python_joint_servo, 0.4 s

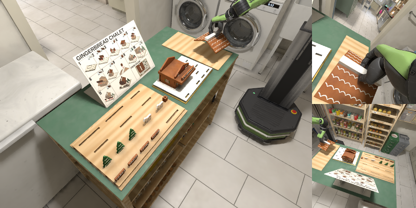R joints 13 39 85 -101 91, 436 -525 160, 1 -1 -100, -18 -98 1, 17, tips 15 31 124, 24 63 125, 6 63 125, -10 42 56. Torso joints 892. Base. Camera 1500 -125 836, -48 -39 -78, -62 78 -1
arm.servo_j([0.219, 0.678, 1.486, -1.763, 1.587])
arm.gripper.move(0.017)
arm.move_thumb(0.015, 0.031, 0.124)
arm.move_index(0.024, 0.063, 0.125)
arm.move_middle(0.006, 0.063, 0.125)
arm.move_ring(-0.010, 0.042, 0.056)
torso.move(0.892)
base.move(0.000, 0.000, 0.000)

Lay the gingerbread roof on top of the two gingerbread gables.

arm.servo_j([0.076, 0.717, 1.641, -1.686, 1.566])
arm.gripper.move(0.002)
arm.move_thumb(0.017, 0.047, 0.119)
arm.move_index(0.023, 0.055, 0.123)
arm.move_middle(0.006, 0.055, 0.121)
